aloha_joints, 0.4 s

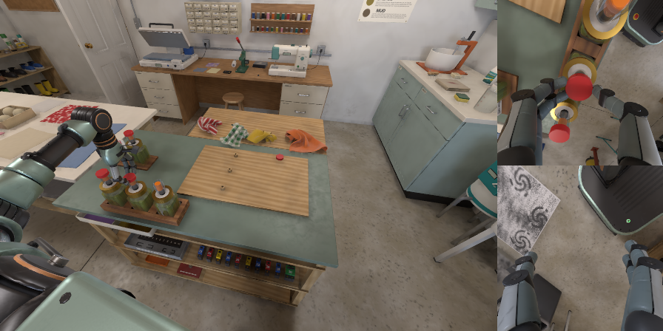R joints -41 8 86 5 -56 -50, 51 -299 640, -18 -4 -98, 61 78 -14, 126, tips 0 -75 146, 12 74 147, -12 74 147. L joints 10 71 79 70 -96 18, 424 624 1064, 0 0 -100, -88 -47 0, 34, tips 0 26 145, 12 -26 146, -12 -25 146. Torso joints 822. Base. Camera 127 32 1588, 67 26 -69, 37 -93 0
[0.175, 1.240, 1.387, 1.218, -1.682, 0.310, 0.27, 0.000, 0.026, 0.145, 0.012, -0.026, 0.146, -0.012, -0.025, 0.146, -0.708, 0.142, 1.508, 0.096, -0.979, -0.877, 1.00, 0.000, -0.075, 0.146, 0.012, 0.074, 0.147, -0.012, 0.074, 0.147, 0.822, 0.000, 0.000, 0.000]

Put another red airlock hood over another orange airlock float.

[0.171, 1.243, 1.389, 1.220, -1.678, 0.312, 0.36, 0.000, 0.032, 0.146, 0.012, -0.032, 0.147, -0.012, -0.030, 0.147, -0.708, 0.142, 1.508, 0.096, -0.979, -0.877, 1.00, 0.000, -0.075, 0.146, 0.012, 0.074, 0.147, -0.012, 0.074, 0.147, 0.822, 0.000, 0.000, 0.000]
